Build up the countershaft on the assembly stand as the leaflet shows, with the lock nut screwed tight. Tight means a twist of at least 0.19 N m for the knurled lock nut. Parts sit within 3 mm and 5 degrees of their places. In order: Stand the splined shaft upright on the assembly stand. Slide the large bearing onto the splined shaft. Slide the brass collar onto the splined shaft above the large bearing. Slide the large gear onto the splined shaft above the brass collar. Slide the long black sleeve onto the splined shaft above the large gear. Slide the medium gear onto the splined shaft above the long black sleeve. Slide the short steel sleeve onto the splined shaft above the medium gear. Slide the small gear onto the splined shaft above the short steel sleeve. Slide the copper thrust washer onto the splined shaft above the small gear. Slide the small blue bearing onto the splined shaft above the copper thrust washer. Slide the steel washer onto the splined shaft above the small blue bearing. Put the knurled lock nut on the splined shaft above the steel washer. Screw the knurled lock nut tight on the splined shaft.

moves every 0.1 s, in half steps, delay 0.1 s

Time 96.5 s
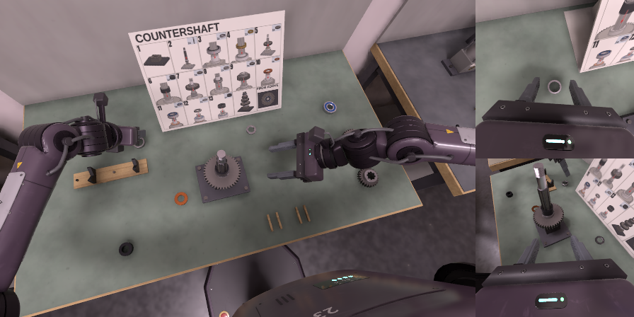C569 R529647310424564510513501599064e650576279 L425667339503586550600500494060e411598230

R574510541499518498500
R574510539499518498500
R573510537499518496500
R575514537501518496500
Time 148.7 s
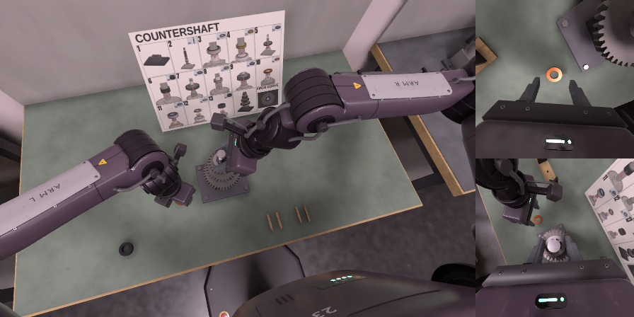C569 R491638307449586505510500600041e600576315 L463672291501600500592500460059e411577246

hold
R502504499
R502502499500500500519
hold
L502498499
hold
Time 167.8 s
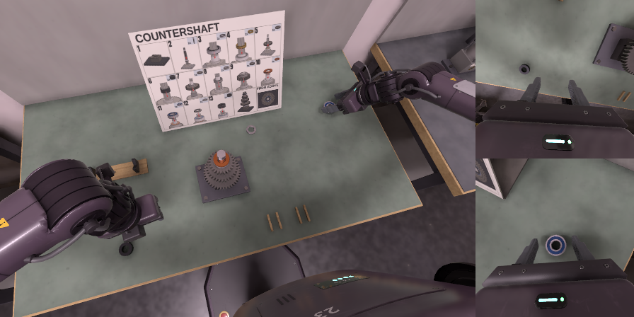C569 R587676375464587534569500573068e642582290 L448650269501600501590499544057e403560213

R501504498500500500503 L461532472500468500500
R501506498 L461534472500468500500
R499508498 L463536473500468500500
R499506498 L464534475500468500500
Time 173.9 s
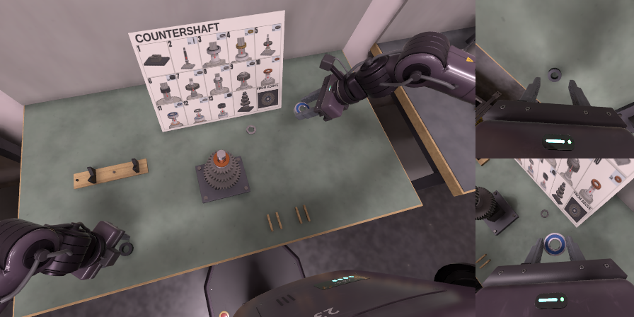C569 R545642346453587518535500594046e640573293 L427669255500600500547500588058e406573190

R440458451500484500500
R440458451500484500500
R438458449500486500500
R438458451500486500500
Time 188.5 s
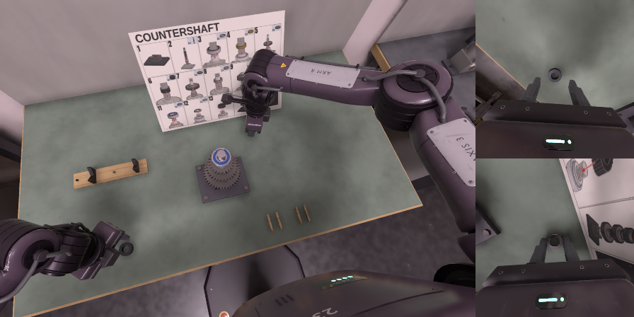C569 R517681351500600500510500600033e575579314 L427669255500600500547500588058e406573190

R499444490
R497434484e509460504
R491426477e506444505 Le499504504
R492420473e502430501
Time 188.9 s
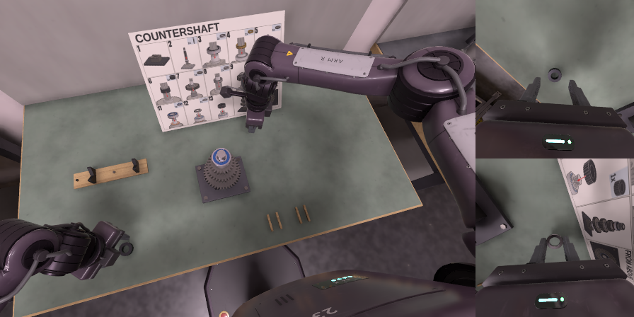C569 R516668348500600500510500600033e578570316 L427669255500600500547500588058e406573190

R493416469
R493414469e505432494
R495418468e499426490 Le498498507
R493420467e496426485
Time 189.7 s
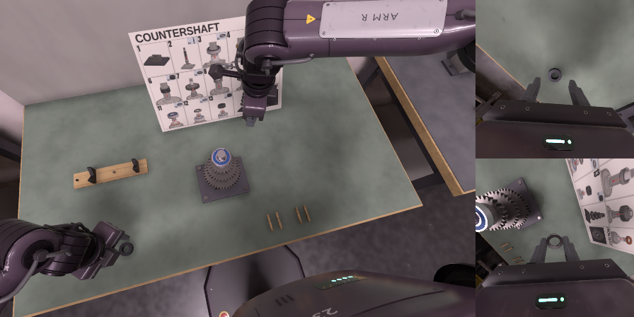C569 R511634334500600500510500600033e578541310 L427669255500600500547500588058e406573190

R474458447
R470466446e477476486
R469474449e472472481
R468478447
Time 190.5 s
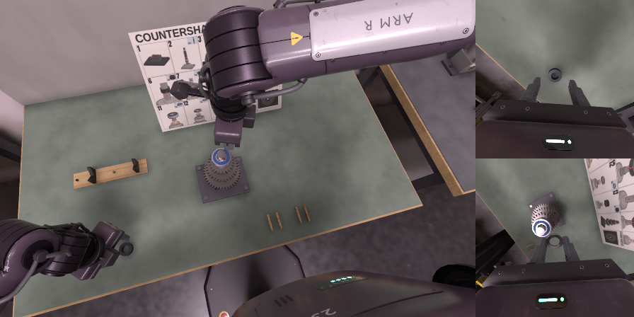C569 R497622311500600500510500600033e569532304 L427669255500600500547500588058e406573190

R487514470
R493514481
R497510488
hold
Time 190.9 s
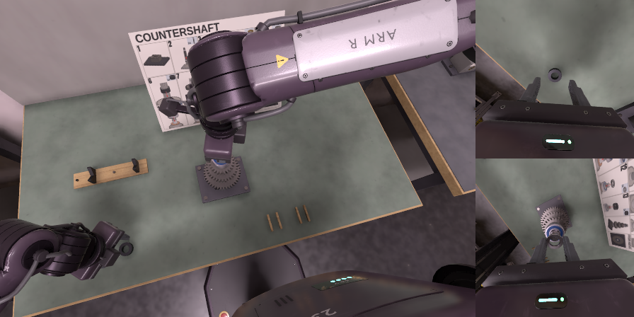C569 R494625306500600500510500600033e566534304 L427669255500600500547500588058e406573190

R501500498
hold
hold
R504500499
R502502501
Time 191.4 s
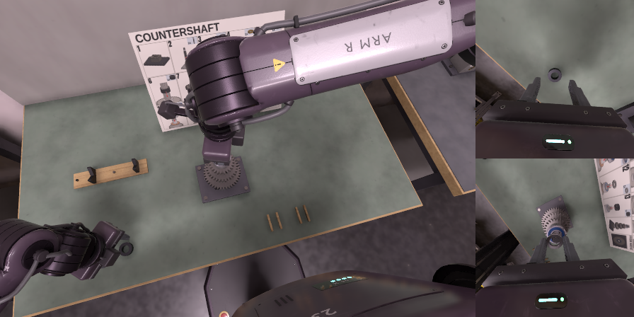C569 R494625306500600500510500600033e566534304 L427669255500600500547500588058e406573190

R503504503
R503504503
R502502501
R502502499
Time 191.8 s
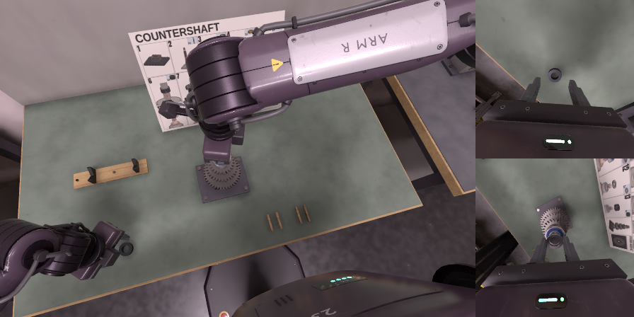C569 R494626307500600500510500600033e565535305 L427669255500600500547500588058e406573190

hold
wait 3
R504500499
R504502499
R502502499
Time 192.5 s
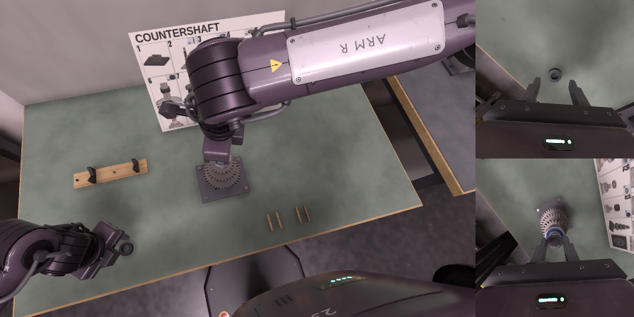C569 R494627307500600500510500600033e565535305 L427669255500600500547500588058e406573190

R502502499
R501504498
hold
hold
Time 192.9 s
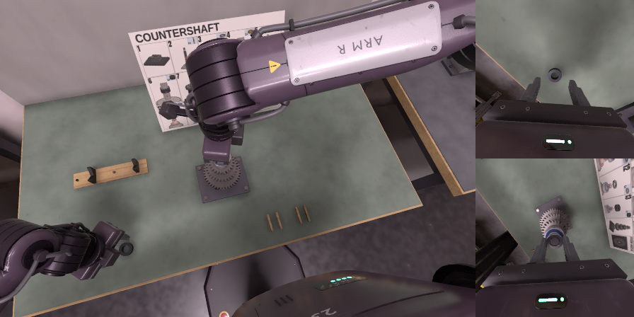C569 R493628307500600500510500600033e565535305 L427669255500600500547500588058e406573190

R502502499
hold
hold
hold
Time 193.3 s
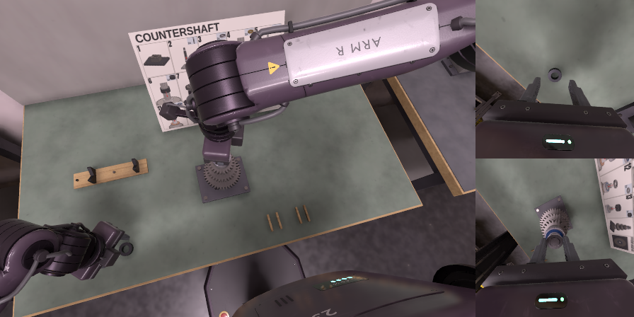C569 R493628307500600500510500600033e565535305 L427669255500600500547500588058e406573190

R502500499
R504502499
R504506499
R504508499
R502508499
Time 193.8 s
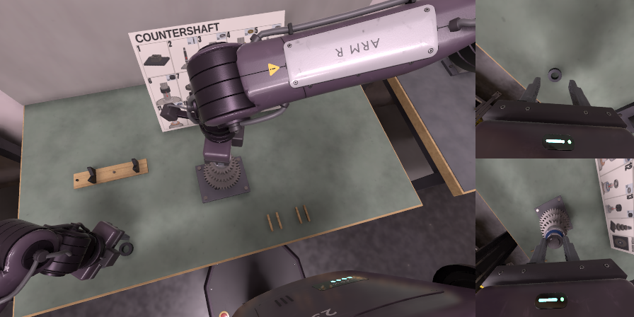C569 R494630307500600500510500600033e565536305 L427669255500600500547500588058e406573190

R501508498
R502508499
R502508499
R502506499
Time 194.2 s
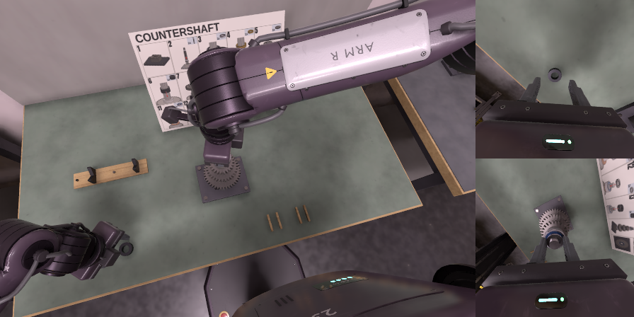C569 R494631307500600500510500600033e564537306 L427669255500600500547500588058e406573190

R504508499
hold
hold
R502500499502500499522
hold
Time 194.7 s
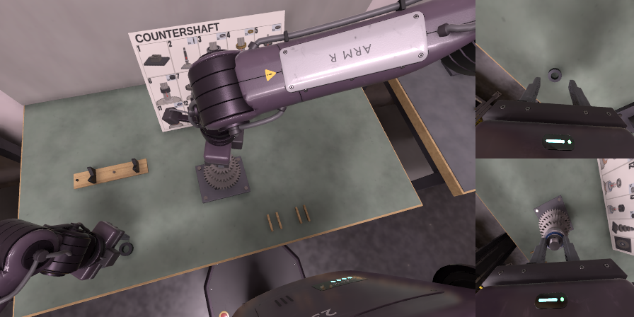C569 R494632307500600500510500600033e564538306 L427669255500600500547500588058e406573190

hold
hold
hold
hold
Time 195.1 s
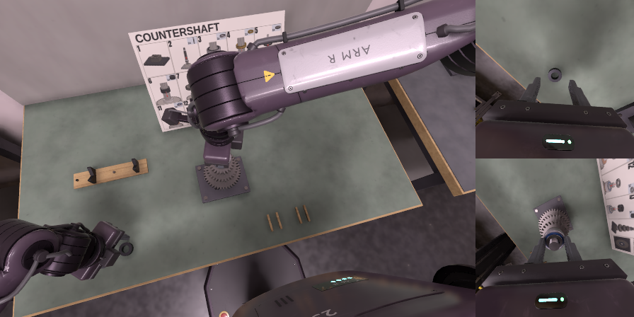C569 R493632307501600501510499600052e564538306 L427669255500600500547500588058e406573190

hold
hold
R513498496500500506500
R526496495502500514500
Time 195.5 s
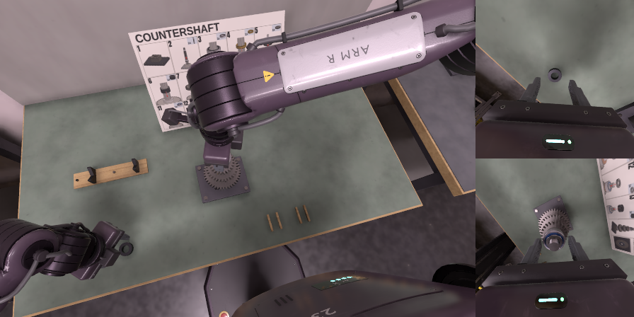C569 R494632307500600501510499600055e566538306 L427669255500600500547500588058e406573190

R539494497502500520500
R545492497501498527505e596500514
R543494498503496530500
R533498499503496532500
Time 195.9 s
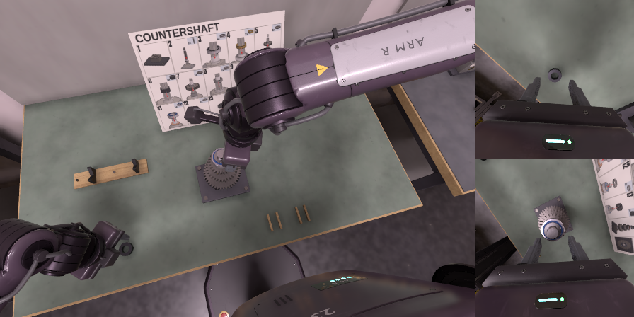C569 R502631307483598502509499600055e587538310 L427669256500600500547500588058e406573190

R522504498501496533500
R515508500501494533509
R511510503501492533500
R511512501501492533503
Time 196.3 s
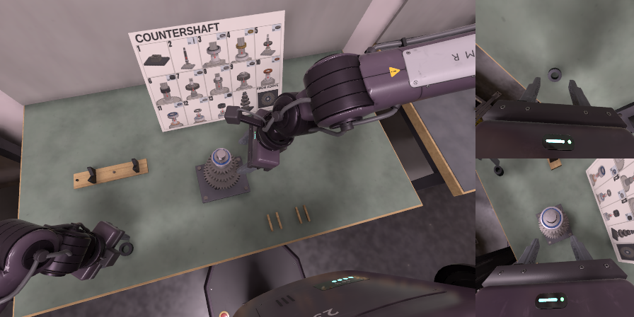C569 R506632307459591502505500600064e608546309 L427669255500600500547500588058e406573190

R511512503501492533500 L502502499
R511510503501492533504 L504506499501500502503
R514510504499492532500 L503510497
R513508502499492532504 L503512497
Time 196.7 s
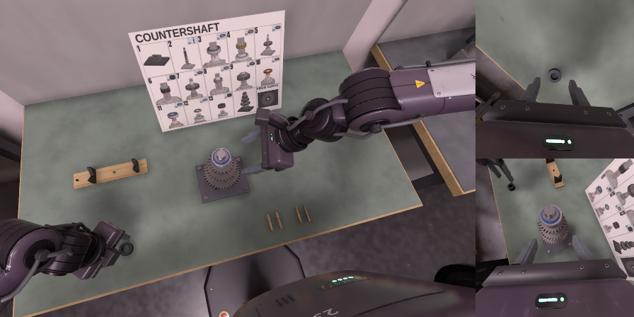C569 R508635308437578499499500600071e624557305 L427670256500600500547500588058e405573191

R511508503499494534500 L502514499
R511508503499494534503 L501514498500500500494
R514508504497492534500 L503514497
R514506504497492534504 L503514497500500500492
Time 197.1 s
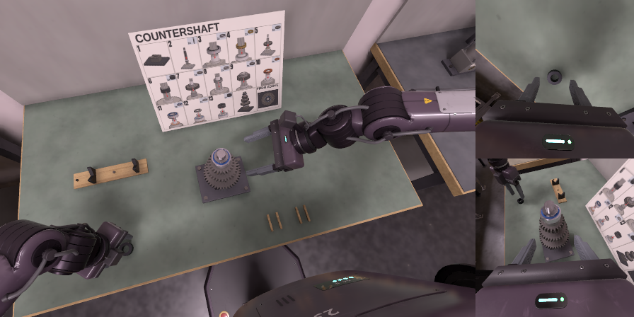C569 R510637309420560494493500600078e635567298 L427674255500600500547500588061e405572193

R514508504497492532500 L502514499
R513508502497492532503 L502512499
R515506500497492534500 L502512499501500502500
R517504501495494535504 L504512499
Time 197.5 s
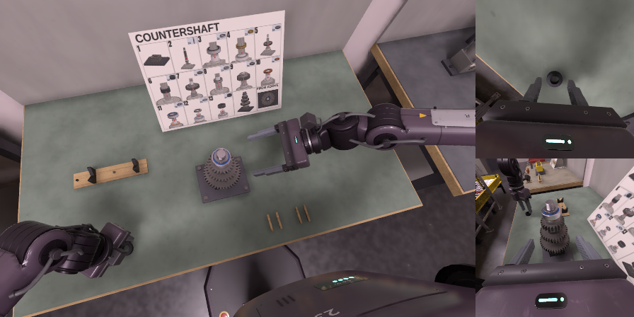C569 R513639310408538488487500599085e639574294 L428677255500600500547500588053e404571195

R518506503495494533500e492528502 L504512499
R516508504494492531500 L501514498500500500503e498500513
R511506501495494526500 L500512500
R508502500497496518500 L501506498
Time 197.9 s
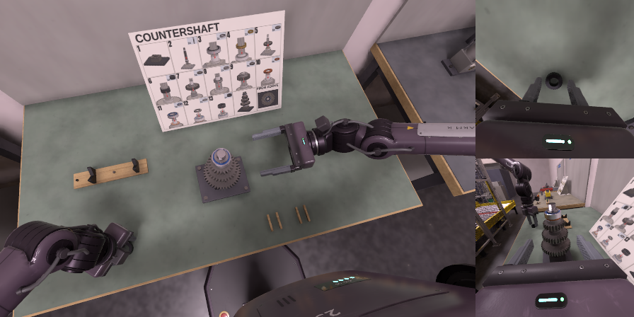C569 R516641311403515482481500598089e638581294 L428680255499600500547500588053e404571198

R506498498498498509500 L501500498
R503500497499500504505 L501500498500500500495
hold
hold
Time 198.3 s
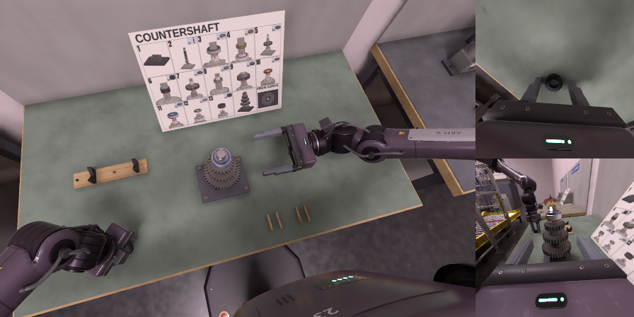C569 R517641311402508480480500598089e637583294 L428681255499600500547500588056e404571198

L501498498500500500506
R502498499500500500504
R501498498500500500497
hold
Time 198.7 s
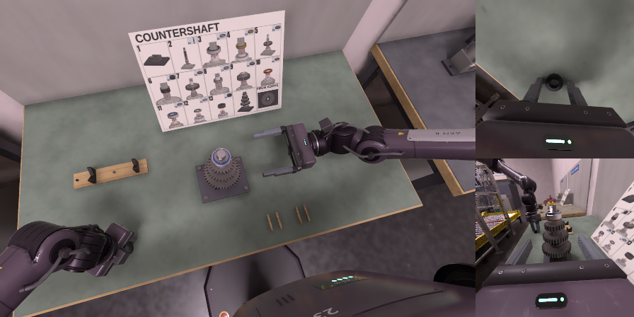C569 R517641311402508480480500598094e637583294 L428681255499600500547500588051e404571198

hold
hold
hold
L499502498
L499504498502500501460
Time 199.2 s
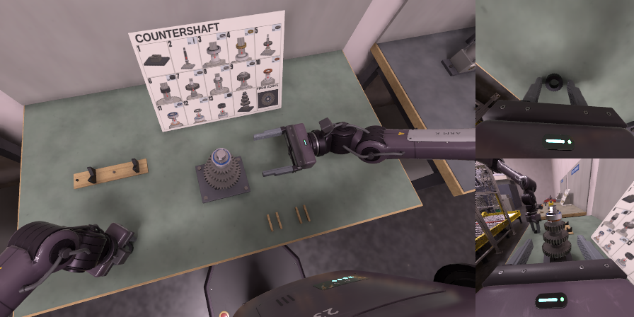C569 R517641311402508480480500598091e637583294 L428681255499600500547500588051e404571198

L501502498500500500460
L503500497500500500460
hold
hold
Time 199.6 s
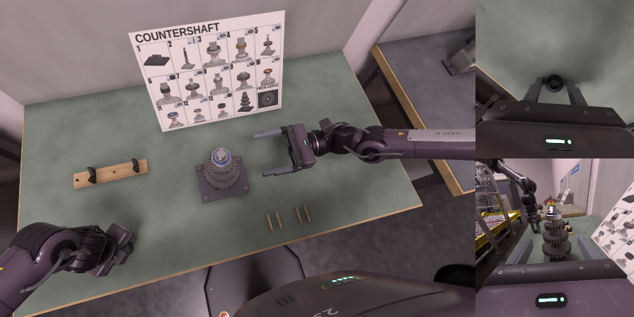C569 R517641311402508480480500598091e637583294 L428682255499600500547500588039e404571198

L499498498500500500461
hold
L502498499
hold
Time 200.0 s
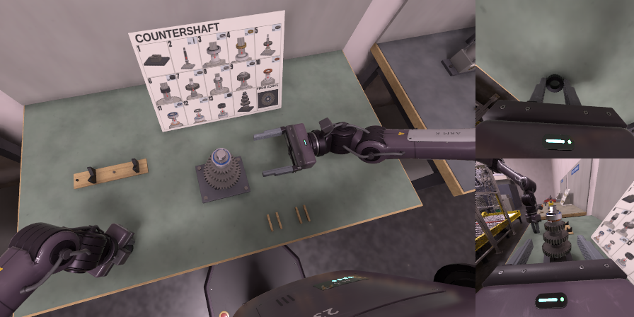C569 R517641311402508480480500598091e637583294 L428682255499600500547500588034e404571198

hold
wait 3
L502488499500496500500
L504474501500490500500
L506458505500482500500
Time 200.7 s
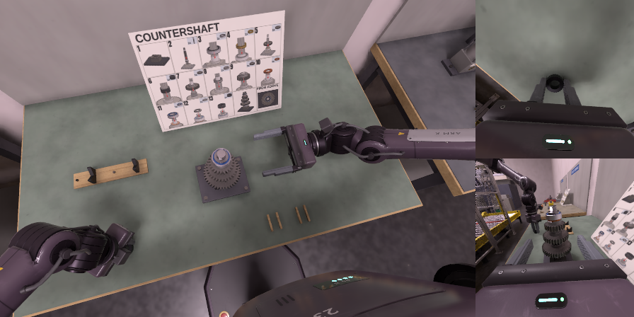C569 R517641311402508480480500598091e637583294 L428680256499600500545500589034e404572197

L510448507500476500500
L515444516500472500500
L521444521500468500500
L526448526500466500500
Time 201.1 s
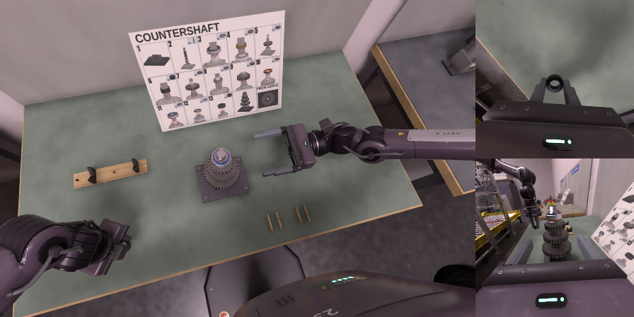C569 R517641311402508480480500598091e637583294 L430669259499600501527500596034e404571196

L529454527498466501500
L531454529498466501500
Re498502501 L532452526500466500500e495490541
L532452524502466499500
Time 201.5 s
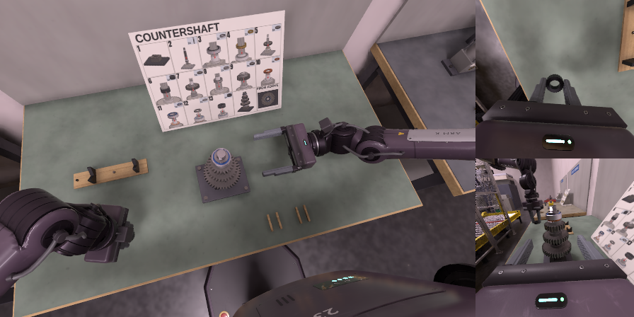C569 R517641311402508480480500598091e637583294 L437658265499600500501500600034e403568205

L531454520499466498500
L531452527499466498500
L532454530500466500500e503470553
L532456530500466500500e505460553
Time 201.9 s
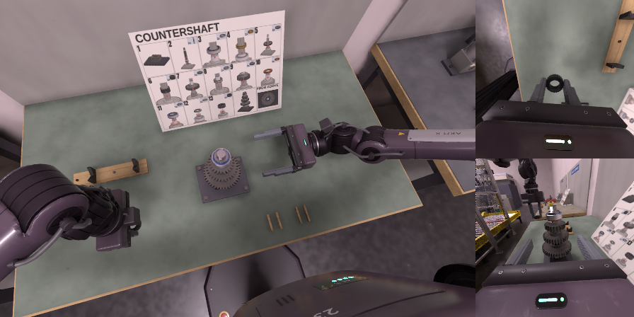C569 R517641311402508480480500598091e637583294 L443648271500600500475500597034e402564214

L532454530500466500500e508454550
L531454529500468500500e513448546
L533456528500468500500e517444545
L537458529500466500500e520446546
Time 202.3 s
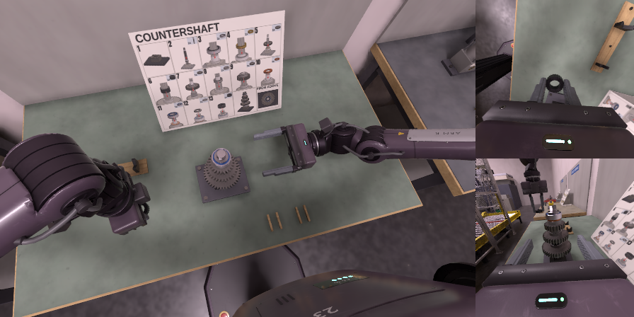C569 R517641311402508480480500598091e638583294 L450638278499600500451500587034e405553224

L540462530501466498500e526446547
L544466531501466498500e528448546
L546468530500466500500
L550472529500466500500e534464553
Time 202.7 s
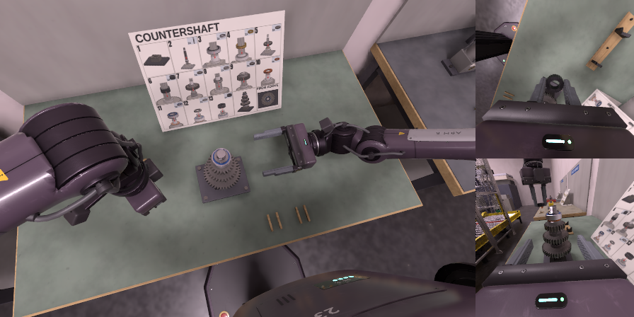C569 R517641311402508480480500598091e637583294 L459630285500600500430500572034e411542235

L553474531500466500500e540458547
L553478531500468500500
L554480528500468500500
L554482530501468498500e539482547
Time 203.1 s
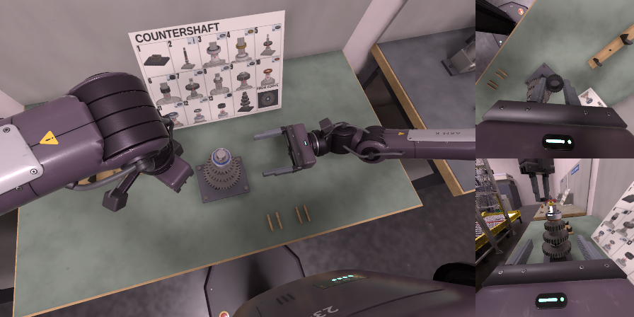C569 R517641311402508480480500598091e638583294 L471625293499600499414500552034e420535246

L553484531501468498500
L552484529500468500500
L551484525500468500500
L548490522502472499500
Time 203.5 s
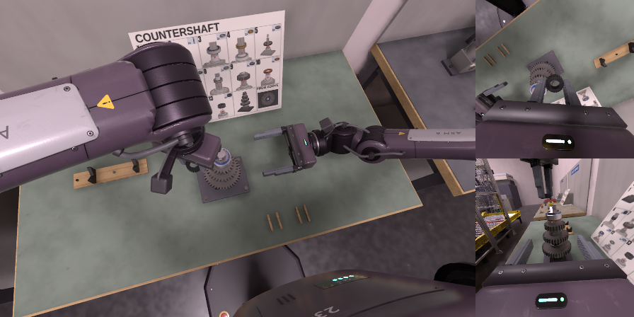C569 R517641311402508480480500598091e637583294 L483622300500600499404500529034e428532255

L541498519502476499500
L532506516500480500500
L520514513500484500500
L515514508502488499500
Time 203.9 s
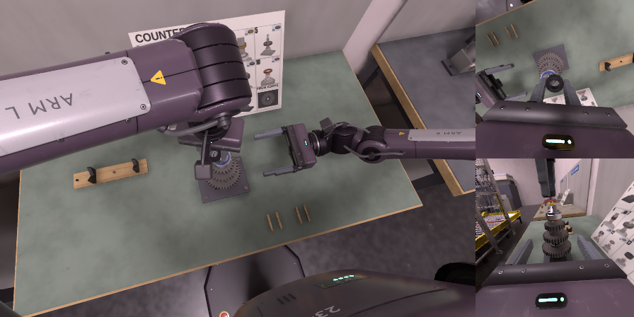C569 R517641311402508480480500598091e637583294 L491622305499600499401500511034e434533262

L511510501501492498500e511502509
L506504498
hold
L499498496500500500500
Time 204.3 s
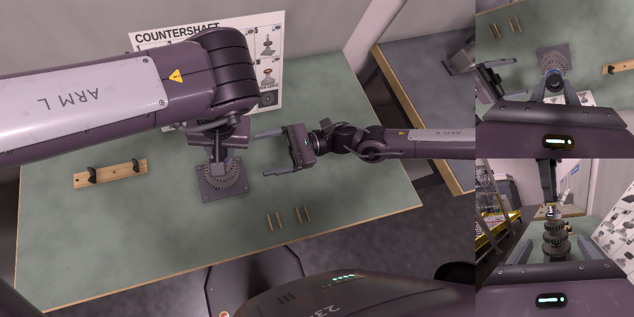C569 R517641311402508480480500598091e638583294 L494624306500600500400500506034e435533263

hold
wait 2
L497498497
hold
hold
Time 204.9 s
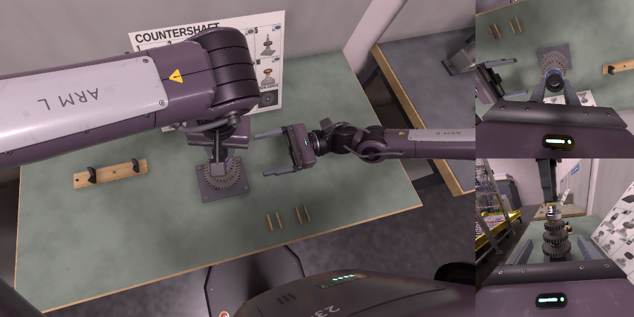C569 R517641311402508480480500598091e638583294 L493624306500600500400500506034e435533263

L497500497
hold
hold
L499500498
L501502498
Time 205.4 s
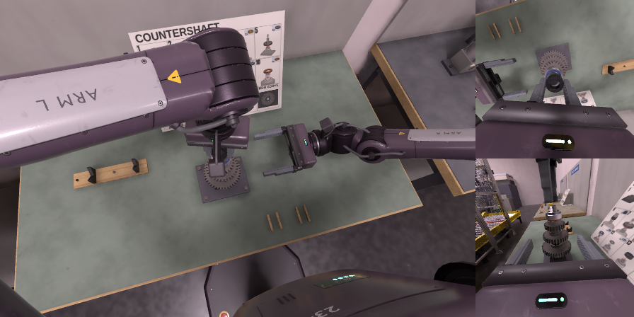C569 R517641311402508480480500598091e638583294 L493625306500600500400500506034e435533263

L502506499
L502508499
L500506500
L500502500
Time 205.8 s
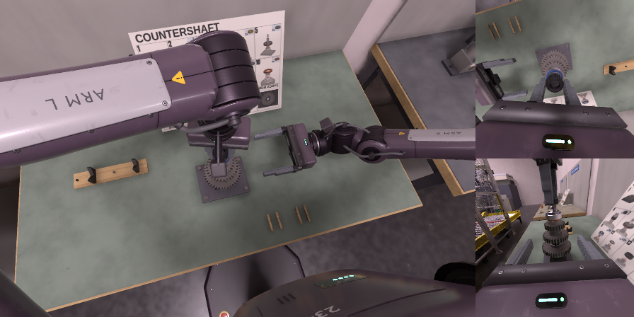C569 R517641311402508480480500598091e638583294 L494626306500600500400500506034e436534264

hold
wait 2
L499500496
L499502498
L499504498
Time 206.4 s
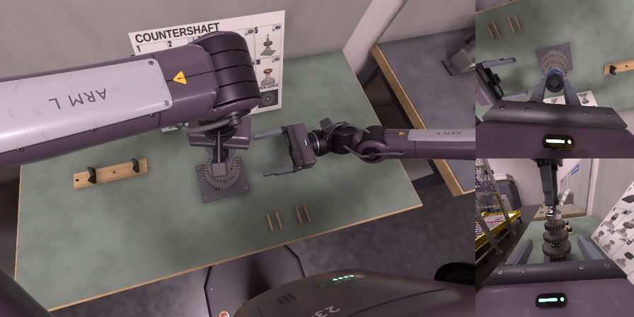C569 R517641311402508480480500598091e638583294 L494627306500600500400500506034e436534264

L499504496
L499504496
L499502496
L499502496
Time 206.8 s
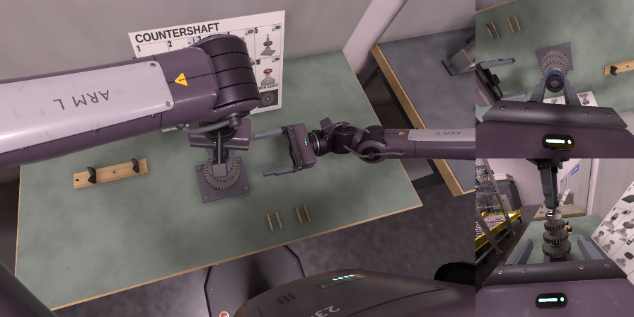C569 R517641311402508480480500598091e638583294 L494628306500600500400500506034e436535265

hold
hold
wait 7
L499500496
L499502496
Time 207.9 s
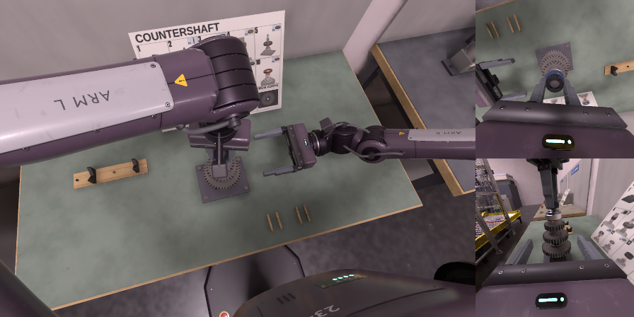C569 R517641311402508480480500598091e638583294 L494628306500600500400500506034e436535265

L499504496
L497502497
L498504494
hold
L499506496
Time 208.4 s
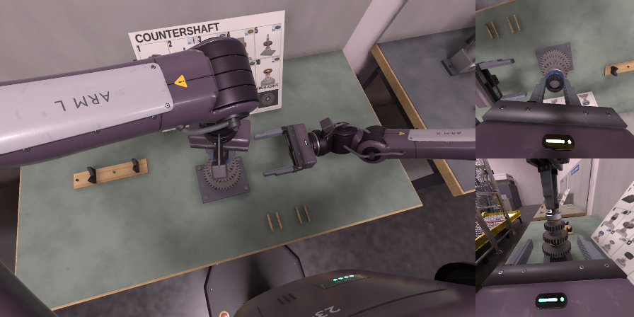C569 R517641311402508480480500598091e637583294 L494628306500600500400500506034e436535265

hold
hold
hold
L499506496500516500500
L498506494500534500500
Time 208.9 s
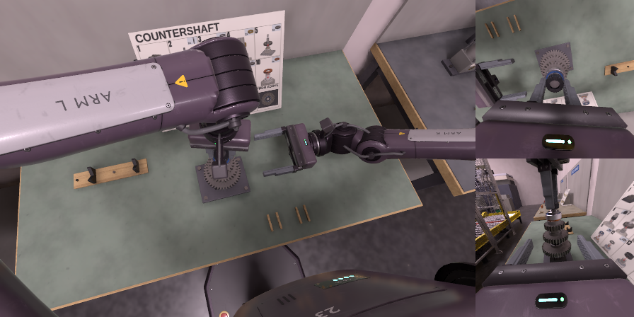C569 R517641311402508480480500598091e637583294 L494629306500600500400500508034e436535265

L498506494500554500500
L499506496500570500500e510488499
L499506496500576500500
L498506494500578500500
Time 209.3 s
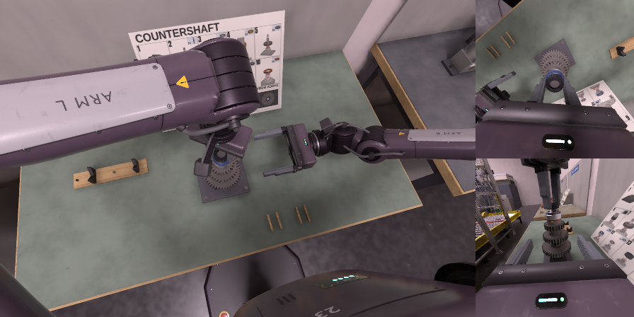C569 R517641311402508480480500598091e637583294 L494629306500600500413500549034e437533264

L498506494500578500500e510486499
L499506496500578500500
L499506496500578500500
L499506496500578500500
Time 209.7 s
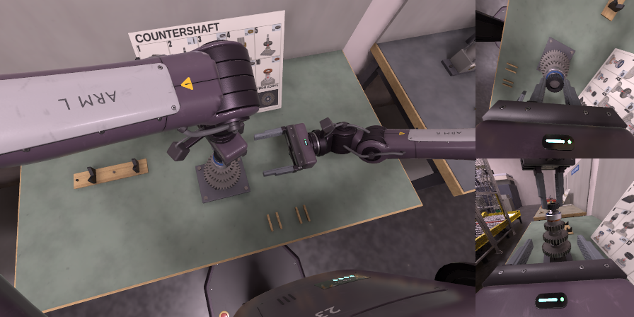C569 R517641311402508480480500598091e637583294 L494629306500600500455500589034e439529264

L498506494500578500500e512486497
L498504494500578500500
L498504494500578500500
L499504496500578500500e513486496
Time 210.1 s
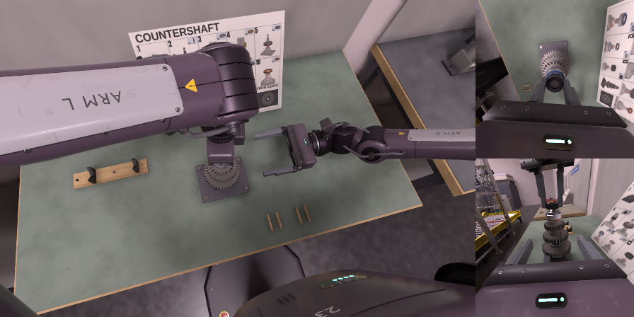C569 R517641311402508480480500598091e637583294 L494629306499600500512500599034e442526262

L499506496500578500500
L498506494499578498500
L498506494501578498500e512484497
L498506494500578500500
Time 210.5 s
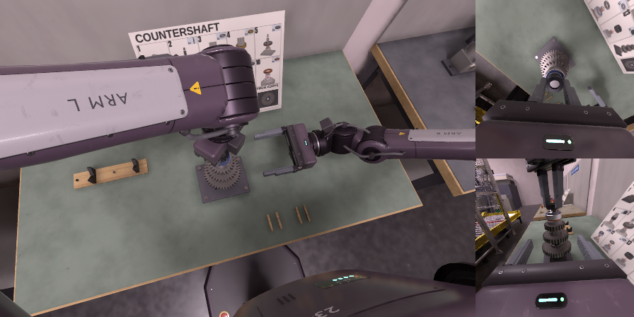C569 R517641311402508480480500598091e637583294 L494629306500600500565500576034e445522261

L499506496500578500500
L499506496499578498500
L499506496499578498500e501504502
L498506494500578500500
